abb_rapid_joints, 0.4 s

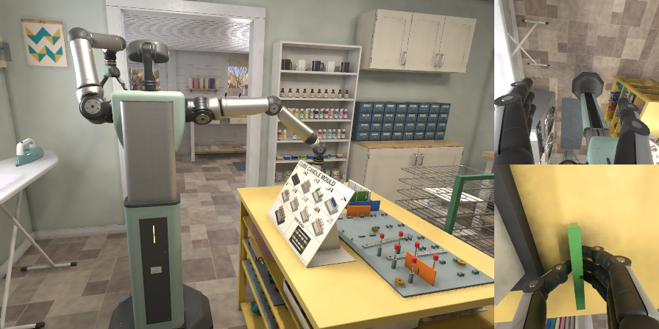R joints 40 104 -118 54 -18 45 -16, 22 -861 873, 0 0 -100, 7 100 0, 7, tips 0 -13 145, 23 13 146, 0 12 147, -23 13 146. L joints 159 14 -146 82 -84 67 -144, 509 228 1363, 0 0 -100, 0 -100 0, 126, tips 0 76 145, 23 -74 147, 0 -74 147, -23 -74 147. Torso joints 784. Base. Camera -1389 -95 1432, 93 -24 -26, -24 -97 3
T_ROB_R: MoveAbsJ [40.1,103.5,-117.5,54.4,-18.5,44.5,-15.6], vmax, fine, tool0;
T_ROB_R: g_MoveTo 7.2;
T_ROB_R: Set_thumb [0.0,-12.7,144.9];
T_ROB_R: Set_index [23.0,12.6,146.3];
T_ROB_R: Set_middle [0.0,12.2,146.8];
T_ROB_R: Set_ring [-23.0,12.6,146.3];
T_ROB_L: MoveAbsJ [159.3,14.2,-146.1,82.2,-83.6,67.0,-143.9], vmax, fine, tool0;
T_ROB_L: g_MoveTo 126.1;
T_ROB_L: Set_thumb [0.0,75.7,144.9];
T_ROB_L: Set_index [23.0,-74.1,146.5];
T_ROB_L: Set_middle [0.0,-74.1,146.5];
T_ROB_L: Set_ring [-23.0,-74.1,146.5];
Set_torso [783.9];
Set_base [0.0,0.0,0.0];

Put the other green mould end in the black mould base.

T_ROB_R: MoveAbsJ [31.4,111.2,-103.7,59.8,-26.9,45.9,-21.3], vmax, fine, tool0;
T_ROB_R: g_MoveTo 0.0;
T_ROB_R: Set_thumb [0.0,-2.2,140.8];
T_ROB_R: Set_index [23.0,7.9,144.6];
T_ROB_R: Set_middle [0.0,4.6,144.1];
T_ROB_R: Set_ring [-23.0,7.9,144.6];
T_ROB_L: MoveAbsJ [159.3,14.3,-146.0,82.3,-83.6,67.0,-143.8], vmax, fine, tool0;
